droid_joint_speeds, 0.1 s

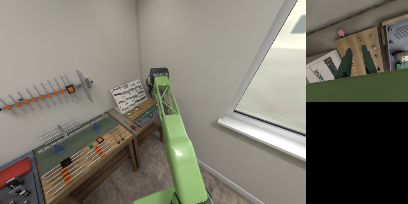R joints 6 60 63 -10 51 60, 1113 -143 51, 10 -14 -98, -86 -50 -2, 27. Torso joints 615. Base. Camera 25 170 760, 79 -23 -56, -28 -96 0

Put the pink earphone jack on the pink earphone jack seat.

[0.01, 0.11, -0.26, -0.05, -0.01, -0.61, 0.74, 0.001, 0.000, 0.000, 0.00]
